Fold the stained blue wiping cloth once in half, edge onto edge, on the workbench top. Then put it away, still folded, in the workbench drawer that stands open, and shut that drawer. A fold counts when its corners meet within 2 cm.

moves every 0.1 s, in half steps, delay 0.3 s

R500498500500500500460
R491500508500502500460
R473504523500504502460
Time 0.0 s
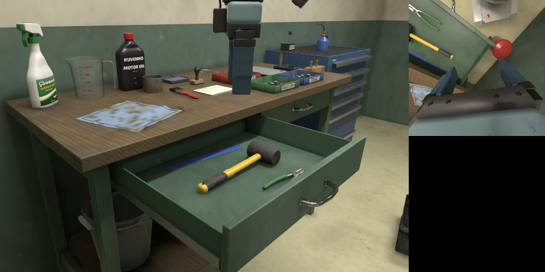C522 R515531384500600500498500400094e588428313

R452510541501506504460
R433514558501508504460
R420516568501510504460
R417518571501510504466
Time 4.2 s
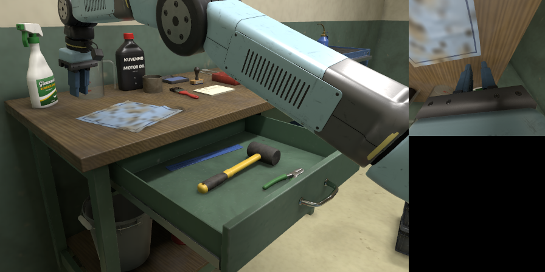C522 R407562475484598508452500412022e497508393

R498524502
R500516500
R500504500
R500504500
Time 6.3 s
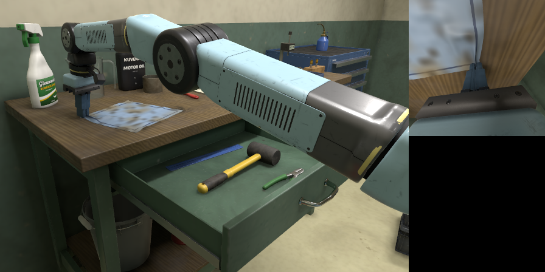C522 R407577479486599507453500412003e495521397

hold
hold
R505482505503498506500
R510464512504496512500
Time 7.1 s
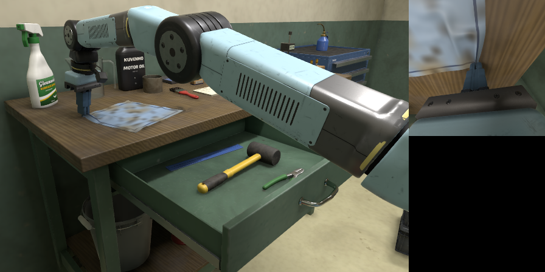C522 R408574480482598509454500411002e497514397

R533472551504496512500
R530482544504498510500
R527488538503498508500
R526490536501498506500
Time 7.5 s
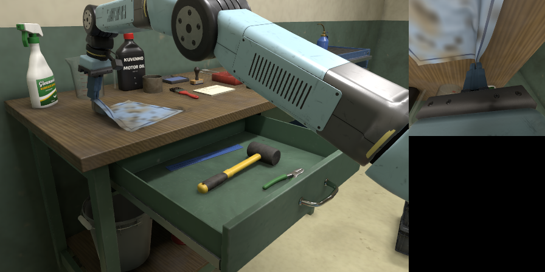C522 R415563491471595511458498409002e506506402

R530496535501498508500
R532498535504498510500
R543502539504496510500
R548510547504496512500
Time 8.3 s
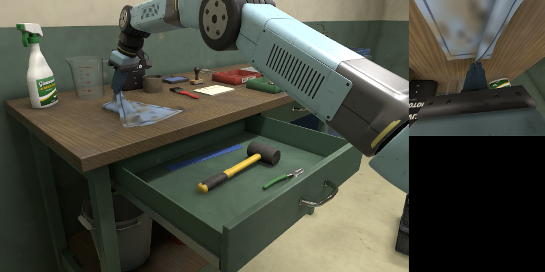C522 R429563508459590514462496408002e519503411

R492528536505496515500
R484524527505496515500
R483520517504496513500
R484516511504496512500
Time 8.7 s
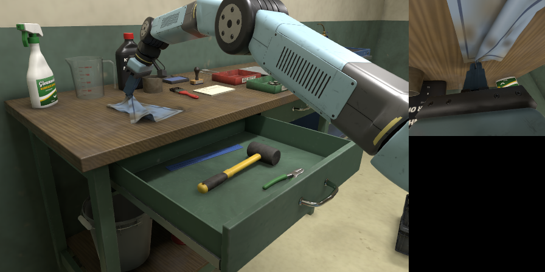C522 R433569517450585515465496406002e524508416

R491506506503498508500
hold
hold
R502498500
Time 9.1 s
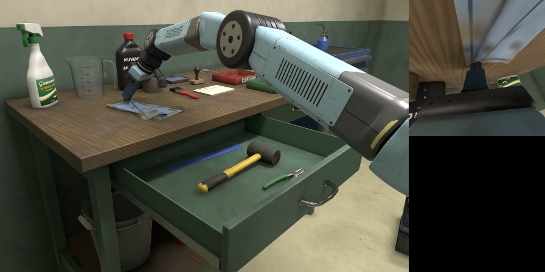C522 R430574521441580516468495405002e525516419

hold
R502498500500500500522
hold
hold
hold
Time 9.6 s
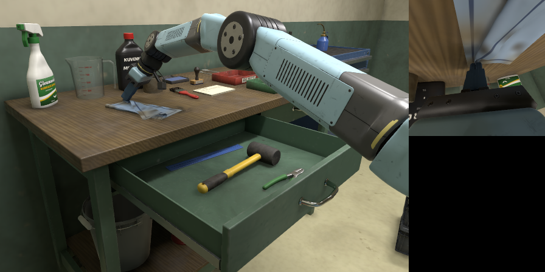C522 R429574521440579516469495405002e525516420

hold
hold
R503486504
R506470511
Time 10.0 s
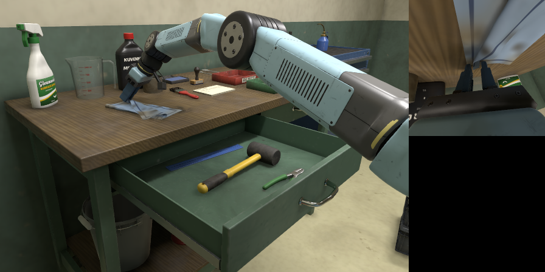C522 R429574521440579516469495405024e525516420

R511448504
R512430486
R518430462499502494500
R529458442497506480500
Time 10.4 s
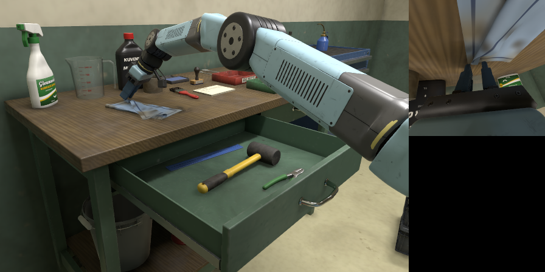C522 R430572522440579516469495405024e525517420

R538480427493510471500
R543492420492512465500
R545498417492514463500
R545498415492514463500
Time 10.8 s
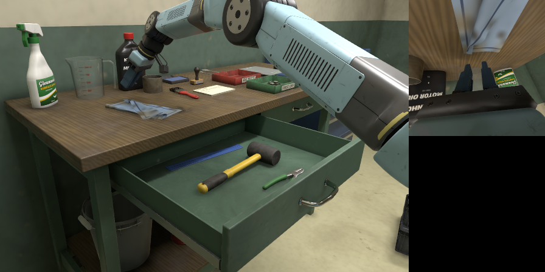C522 R435560514448584516466497406024e527495411

R547498417492514465500
R547498415492512463500
R545496417492512463500
R541496420492512465500
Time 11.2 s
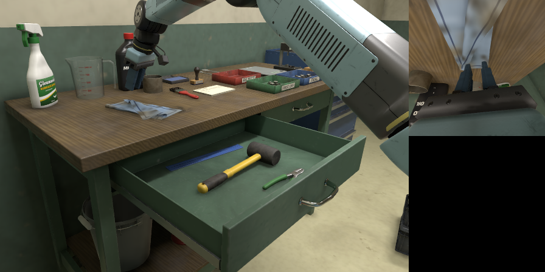C522 R444560496472595515456502410024e522480396

R537496433495510470500
R528496449496508478500
R517498471496506487500
R508498487497502492500
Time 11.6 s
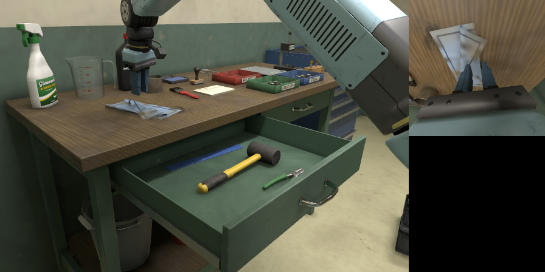C522 R452559481494599512450508414024e519473387

hold
hold
hold
R500498500
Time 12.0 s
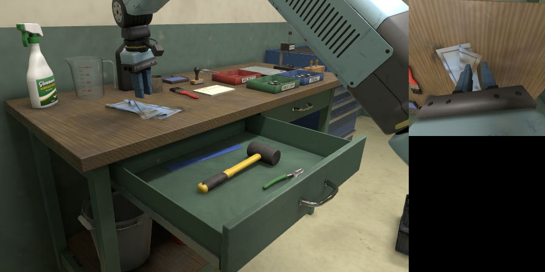C522 R456559474505599510448511415024e516471382

hold
R500498500
R500498500
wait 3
R502506502500500500491
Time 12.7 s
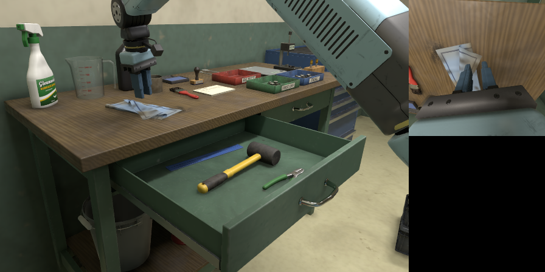C522 R456559474506599510448511415024e516471382

R501522504
R501542504
R501554506
R501554508
R501546506
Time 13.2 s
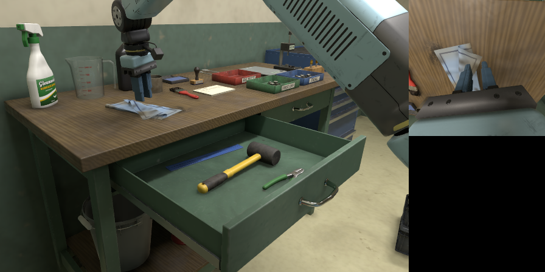C522 R456563475506599510448511415019e516472383

R501532504
R502520502
R502510502
R502504500
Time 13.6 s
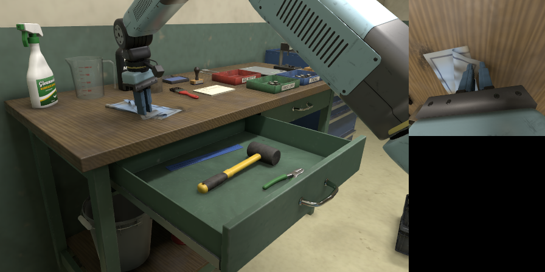C522 R456574476506599510448511415015e513476385

R502504500
R502504500
R500504502
hold
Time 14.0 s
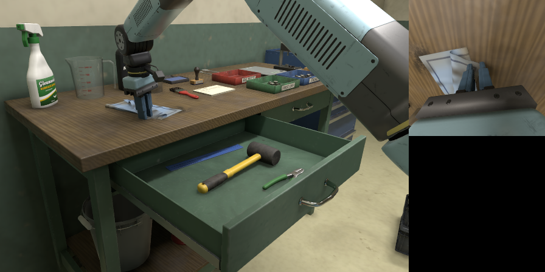C522 R456577476506599510448511415015e513478386

R502504502
R505504503
R505504507500502500493
R508502509500502500493
R505502505500500498493
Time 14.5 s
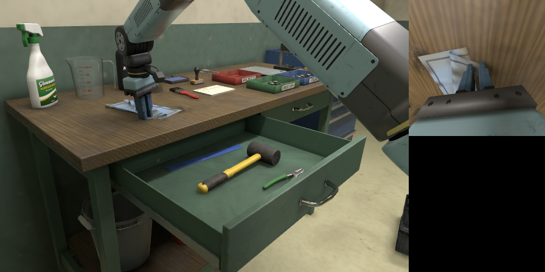C522 R456577476506599510448511415015e513478387

R502502502
R502502500502500500495
hold
R502502500500500500500
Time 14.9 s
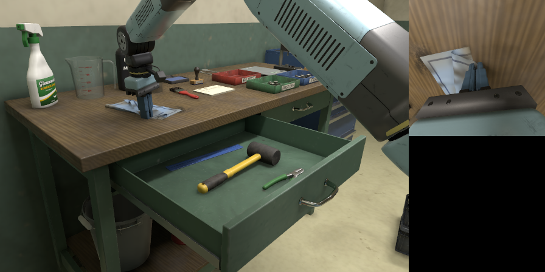C522 R457577477506599509448511416006e513479387

hold
hold
hold
hold
R498480500
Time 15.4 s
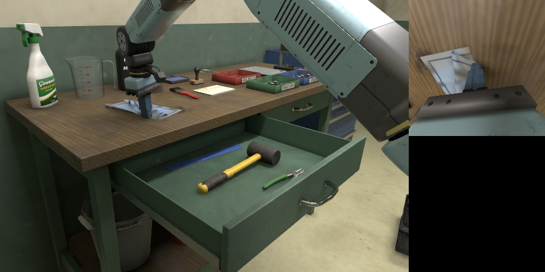C522 R457577477506599510447511416000e513478387

R498462502
R496452503
R496458503
R498474500
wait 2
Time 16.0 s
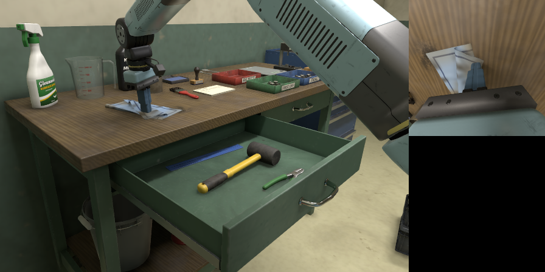C522 R456571478506599510447511416000e514477386

R502504498496504503500
R503510493495510505500
R502518489491516506500
R502522488489518508500
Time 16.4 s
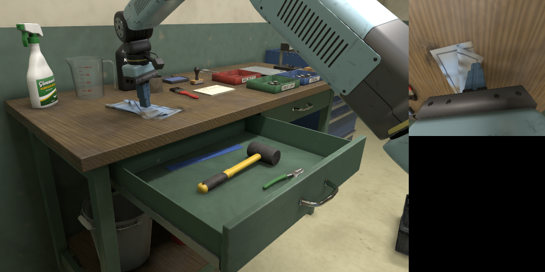C522 R456569478506599509447511416000e514477386

R503524491491518508500
R503518491493514505500
R501518494494508503500
R502518498
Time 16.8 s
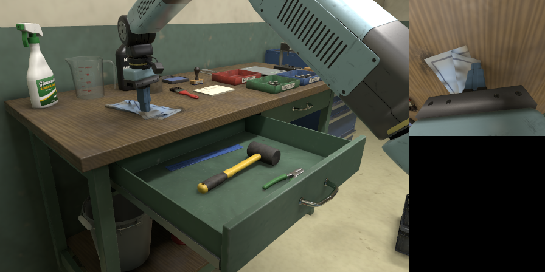C522 R456573476503600503439504421000e515478388

R502510498
R500502498
R489502496500506500500
R478502490500512500500
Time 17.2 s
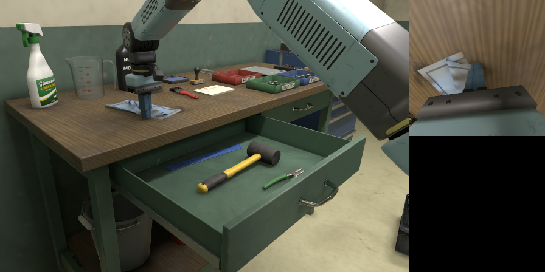C522 R456577475500600500434500425000e515479390

R469502487500516500500
R469502487500518500500
R472502489500516500500
R474498490500514500500
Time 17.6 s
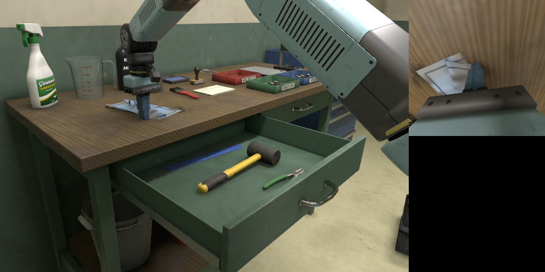C522 R453577474500600500429500429000e513480388

R485488494
R496474499498502500522
R507460507
R512456512
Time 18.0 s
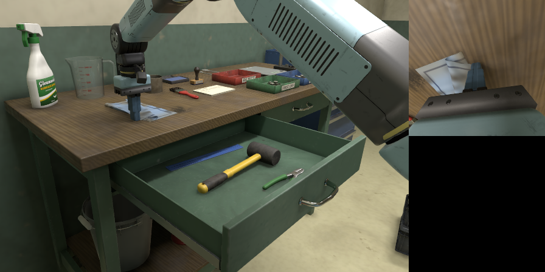C522 R448577472500600500422500438000e510482387

R514460512
R512470510
R507484507
hold
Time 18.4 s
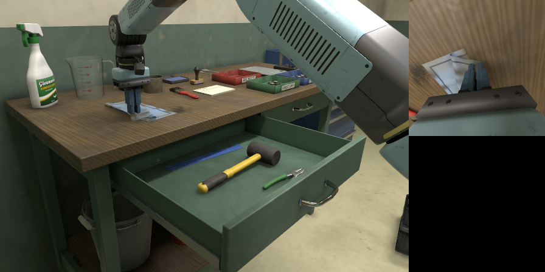C522 R448571473500600499422500437013e511480387

R502496500
hold
hold
hold
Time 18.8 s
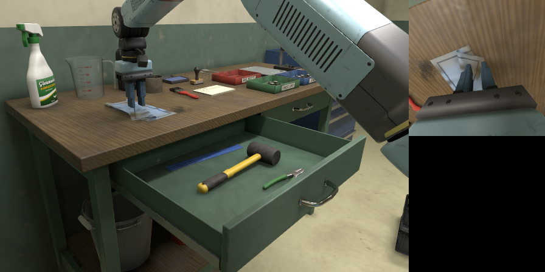C522 R450567474500600499422500437022e512479387

R500502500502500500500
R500518498506498497500
R501536496507498493500
R501542494509498490500
R501538496507496493500
R502524498
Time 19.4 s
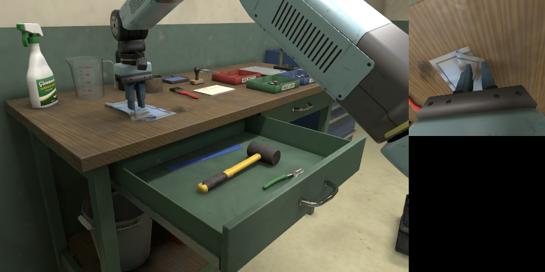C522 R450571474503600502423504437022e511480386

R504514501502500498500
R502506500
hold
R502506500500500500500
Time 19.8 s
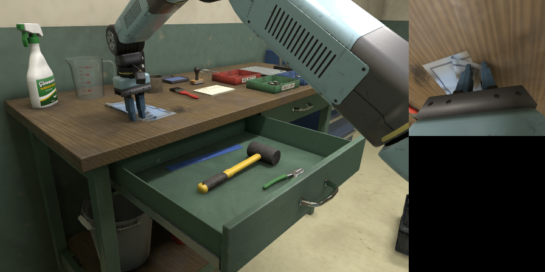C522 R450577473506600506424508436022e508481385

R502504500
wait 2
R504504501
R507504503500500500490
R509504505500500500490
R509502507500500498490
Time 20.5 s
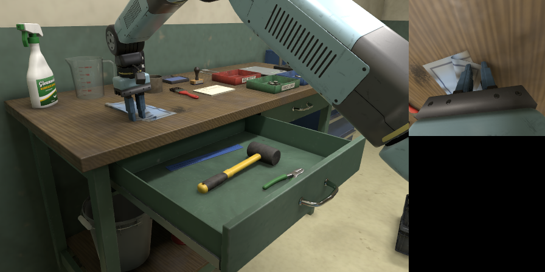C522 R450577473506600506424509436022e508481385

R505502505500500498492
R502502502500500500496
R502502500500500500504
hold
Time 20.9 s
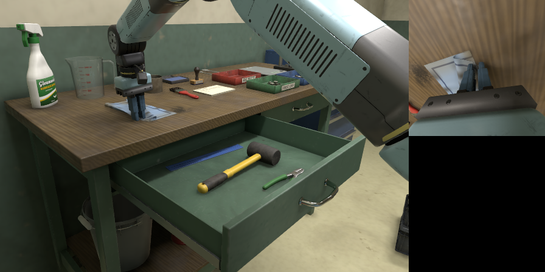C522 R451577474506600506424508436012e509481385

hold
hold
hold
R502496500
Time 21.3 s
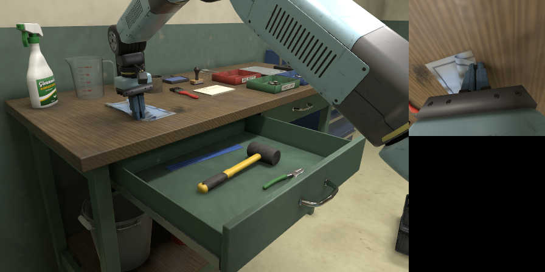C522 R451577474506600506424509436007e508481385

R502494500
hold
R502496500500500500495
hold
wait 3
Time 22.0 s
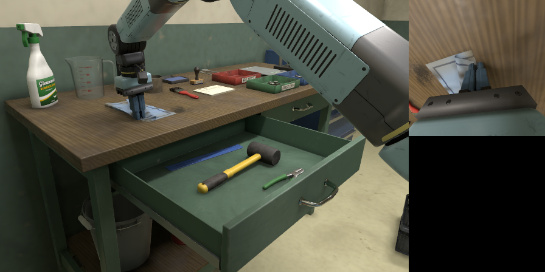C522 R451577474507600506424509436006e509481385

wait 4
R502496500
hold
hold
hold
R502486502
R503474504
R505470505
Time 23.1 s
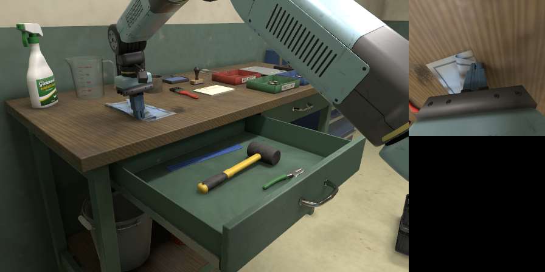C522 R451577474507600506424509436002e509481385

R505476505
hold
hold
hold
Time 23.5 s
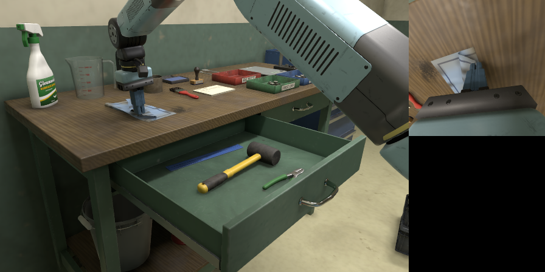C522 R452572475506600506424509436002e510480385

R502496500
R502492502
R507478505500504502500
R514462512498508502500
R526448522497510505500
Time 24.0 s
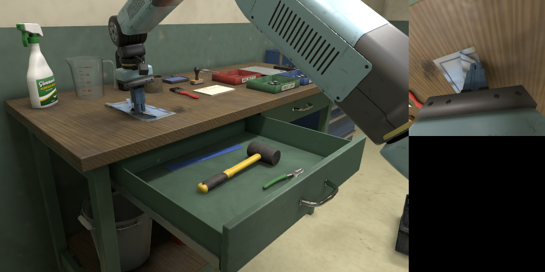C522 R452571475507600506424509436002e510480385

R538450530497512505500
R550466534497514505500
R557490535497514505500
R556520529497514505500
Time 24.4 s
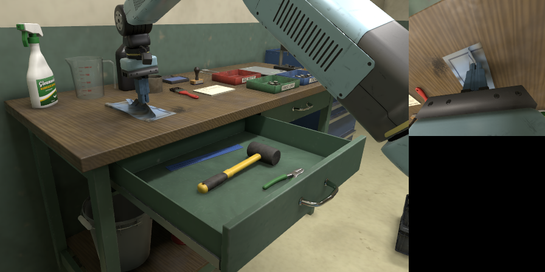C522 R456564479505600504420506440002e512478386

R548542522496514503500
R539552514498512502500
R530546509498508502500
R521536505498508502500
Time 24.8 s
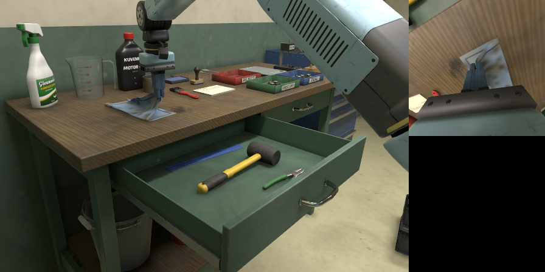C522 R468566486502600501413502450002e519477391

R515530504498508502522
R510514500
hold
R500498500
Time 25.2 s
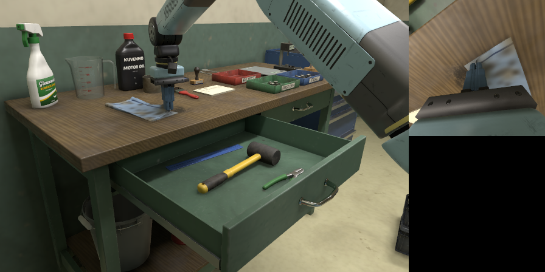C522 R473575487500600500411500455005e520479394

R500498500
hold
R500492500
R500474500
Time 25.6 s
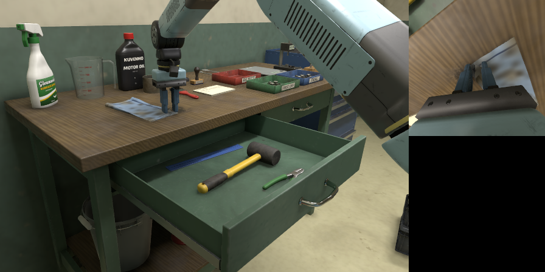C522 R473576487500600500410500456024e520479394

R498456498500500500476
R487452492
R478464488
R482480491
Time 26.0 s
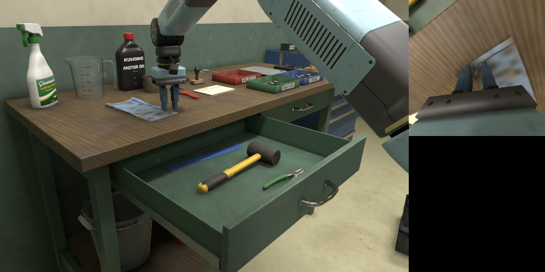C522 R473571487500600500410500456024e521477393

hold
hold
hold
hold
